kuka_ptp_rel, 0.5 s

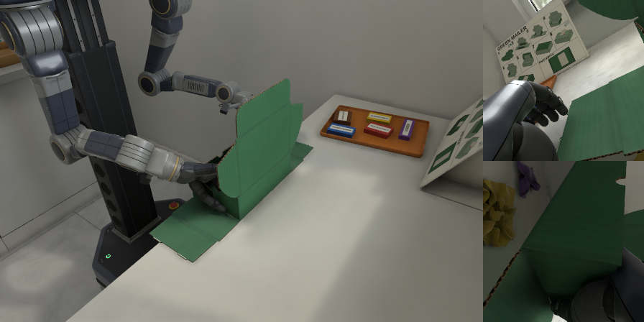R joints 5 2 -5 99 41 -56 -111, 517 -109 18, 75 -7 -65, 9 100 0, 0, tips 14 38 125, 20 51 124, 4 52 126, -12 52 122, -28 51 109. L joints 12 -20 -1 107 14 -17 -9, 465 250 8, 55 0 -83, -82 -19 -54, 60, tips 15 -9 124, 21 -84 125, 4 -84 125, -13 -85 122, -28 -87 109. Torso joints 531. Base. Camera 929 -551 565, -51 64 -57, 80 60 -4

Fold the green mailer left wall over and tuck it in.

R: SET_little({little_x -0.6, little_y 1.0, little_z 1.4})
L: PTP_REL {A1 3.54, A2 0.71, A3 -0.74, A4 7.81, A5 5.54, A6 -8.98, A7 10.45}
L: GRIP(59.5)
